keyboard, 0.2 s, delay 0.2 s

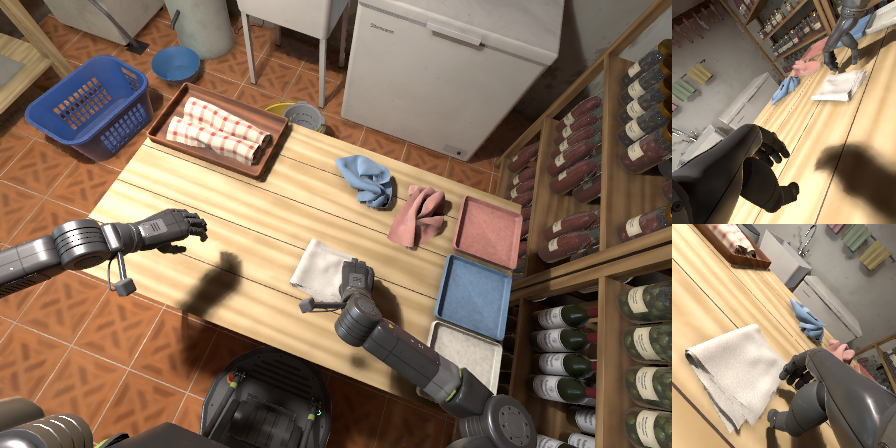R 106 818 174, 3 100 3, 13 -4 99, 44, tips 15 17 125, 21 76 125, 4 77 125, -13 76 122, -28 79 109. L -270 746 248, 14 98 11, -81 17 -56, 36, tips 15 -21 124, 21 -72 125, 4 -73 125, -12 -73 121, -27 -75 109. Base. Camera 858, 9 92 38, 100 -9 0

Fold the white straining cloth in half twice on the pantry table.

R> f9 e1
